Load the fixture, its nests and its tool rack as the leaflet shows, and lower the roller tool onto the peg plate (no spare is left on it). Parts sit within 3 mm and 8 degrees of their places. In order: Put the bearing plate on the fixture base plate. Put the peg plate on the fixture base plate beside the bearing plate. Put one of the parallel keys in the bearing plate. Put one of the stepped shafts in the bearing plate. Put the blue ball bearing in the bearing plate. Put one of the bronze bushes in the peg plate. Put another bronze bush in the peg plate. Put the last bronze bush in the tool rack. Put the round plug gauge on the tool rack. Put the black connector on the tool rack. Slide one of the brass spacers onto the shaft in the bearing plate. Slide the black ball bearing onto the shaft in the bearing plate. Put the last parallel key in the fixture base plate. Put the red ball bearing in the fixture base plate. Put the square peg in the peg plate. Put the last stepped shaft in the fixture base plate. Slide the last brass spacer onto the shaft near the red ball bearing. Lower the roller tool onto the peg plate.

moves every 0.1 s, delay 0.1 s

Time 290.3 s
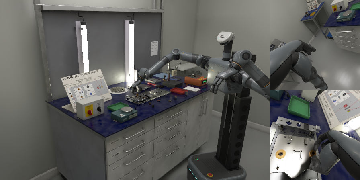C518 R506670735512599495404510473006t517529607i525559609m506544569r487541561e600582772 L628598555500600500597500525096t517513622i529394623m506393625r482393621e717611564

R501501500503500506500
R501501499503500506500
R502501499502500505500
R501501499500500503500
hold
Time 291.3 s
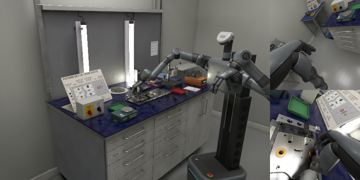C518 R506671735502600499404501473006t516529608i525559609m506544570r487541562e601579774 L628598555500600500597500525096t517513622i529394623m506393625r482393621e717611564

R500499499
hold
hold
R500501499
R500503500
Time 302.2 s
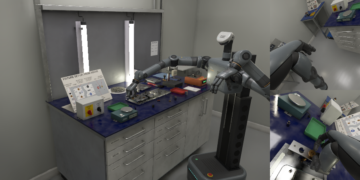C518 R494669707502600498421500439005t516531607i525559609m506545565r486543558e591594753 L627598555500600500597500525096t517513622i529394623m506393625r482393621e717611564

Rt502505498i500493497m500500499r500500499
Rt502506498
Rt502507497i499491495
R501501501t502508497i499490495
R501503501t502509496i499490494
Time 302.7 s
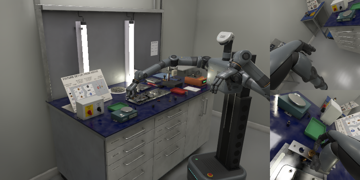C518 R494669707502600498421500439004t516531607i525559609m506545564r486543557e591594753 L627598555500600500597500525096t517513622i529394623m506393625r482393621e717611564

hold
R500503501
hold
hold
Rt503505498i500492496m500500499
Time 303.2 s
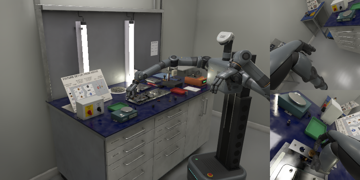C518 R494670708502600498421500439004t516531607i525559609m506545564r486543557e591594752 L628598555500600500597500525096t517513622i529394623m506393625r482393621e717611564

Rt503503499i500494497
Rt502502499i500496498
Rt500501499i500498499m500500501
Rt499500500i500501500m500500501
Rt499499500
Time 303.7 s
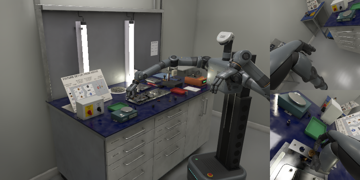C518 R494670708502600498421500439004t516531607i525559609m506545563r486543557e591594752 L627598555500600500597500525096t517513622i529394623m506393625r482393621e717611564

Rt499498500i500502500
Rt500497500i500503500
Rt500494501i501507500m500500502r500499502
Rt501494500i501508499m500499505r500499505
Rt501496500m500500506r500499505
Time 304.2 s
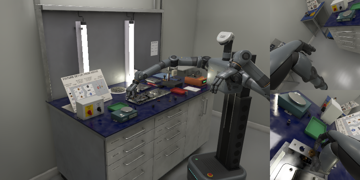C518 R494670708502600498421500439011t516527608i526565609m506545565r487542558e591594753 L627598555500600500597500525096t517513622i529394623m506393625r482393621e717611564

Rm500500506r500499506
Rt501500500m500500506r500499505
Rr500499504
R501498500
R502491504500501500500m500500501r500500501e500489504
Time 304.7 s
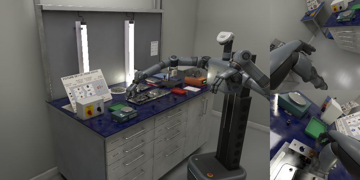C518 R494670708502600498421500439016t517524607i526569609m506544574r487540566e591594753 L627598555500600500597500525096t517513622i529394623m506393625r482393621e717611564

R502484510m500500501r500500501
R504482520500502501500
R507486531501503500500
R509490542501504500500
R511495548500504500500
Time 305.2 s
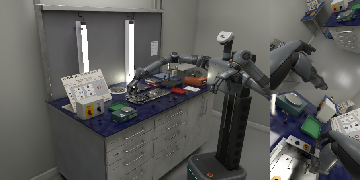C518 R497663718501600499419501442016t517524607i526569609m506544575r487540567e594587760 L628598555500600500597500525096t517513622i529394623m506393625r482393621e717611564

R512498551500505500500e517490533
R512501552500505500500e517490528
R511502551500505500500
R511502551501505500500
R512503551501505500500
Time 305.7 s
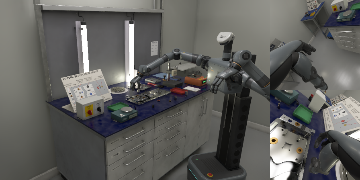C518 R503663745500600499414500449016t517524607i526569609m506544575r487540567e603582777 L628598555500600500597500525096t517513622i529394623m506393625r482393621e717611564

R512503550500505500500
R510504547500504500500
R509505541501504500500e512500513
R507509531501503500500e508501508
R504510520500502500500e504503504
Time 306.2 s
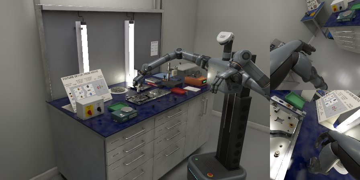C518 R510665770500600500410500457016t517524607i526569609m506544575r487540567e612582788 L628597555500600500597500525096t517513622i529394623m506393625r482393621e717611564

R502508510
hold
hold
hold
R500500500
R500501500500499500500
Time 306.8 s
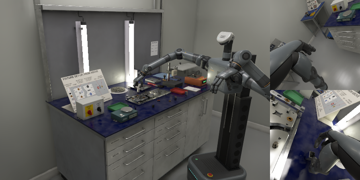C518 R510667774500600500409500458016t517524607i526569609m506544575r487540567e612583789 L628598555500600500597500525096t517513622i529394623m506393625r482393621e717611564

R499502500500495500500
R498505500500492500500
R498510501500494500500
R499513501
R500513500
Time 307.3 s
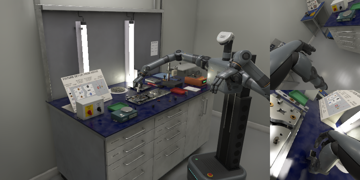C518 R510671774500600500413500450016t517524607i526569609m506544575r487540567e611587788 L628598555500600500597500525096t517513622i529394623m506393625r482393621e717611564

R501511500
R501508500
R500504500
hold
hold
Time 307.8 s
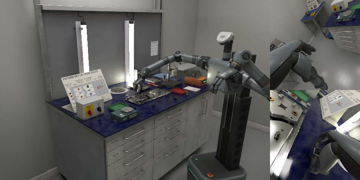C518 R510675774500600500413500450016t517524607i526569609m506544575r487540567e610590788 L628598555500600500597500525096t517513622i529394623m506393625r482393621e717611564

hold
Rt500505500i500496500
hold
Ri500496500
Ri499496500
Ri500496500
Rt500501500i500496500
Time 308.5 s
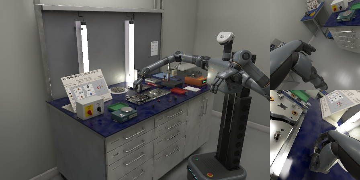C518 R510675774500600500413500450009t517529607i526564609m506544575r487540567e610590788 L628598555500600500597500525096t517513622i529394623m506393625r482393621e717611564

Rt500497500i500495500
Rt501503498i500497498m500500499r500500499
Rt501509496i499493496m500500497r500500497
Rt502515494i499491494
R500498500t501512495m500500497r500500497
